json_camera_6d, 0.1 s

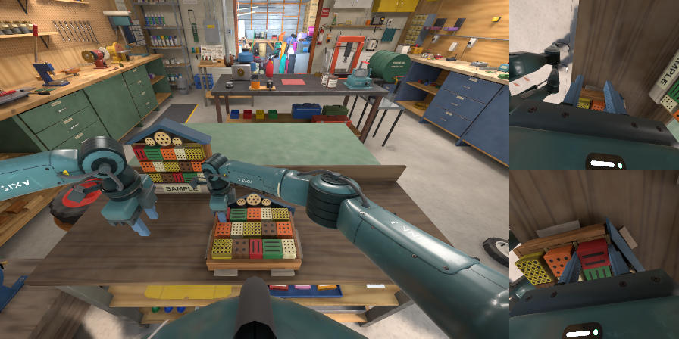R -105 156 620, 0 78 63, 0 -63 78, 47. L -271 137 457, 0 76 65, 0 -65 76, 39. Base. Head 0 40. Camera 589, 0 -77 -64
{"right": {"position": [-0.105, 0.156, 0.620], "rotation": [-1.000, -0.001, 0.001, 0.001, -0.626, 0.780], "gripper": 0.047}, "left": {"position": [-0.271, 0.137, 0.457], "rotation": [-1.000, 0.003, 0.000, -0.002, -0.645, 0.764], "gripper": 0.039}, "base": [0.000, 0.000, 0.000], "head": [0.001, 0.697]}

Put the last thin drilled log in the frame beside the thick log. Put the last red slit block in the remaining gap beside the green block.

{"right": {"position": [-0.106, 0.161, 0.623], "rotation": [-1.000, -0.001, 0.000, 0.001, -0.637, 0.771], "gripper": 0.038}, "left": {"position": [-0.271, 0.137, 0.457], "rotation": [-1.000, 0.003, 0.000, -0.002, -0.645, 0.764], "gripper": 0.039}, "base": [0.000, 0.000, 0.000], "head": [0.001, 0.696]}
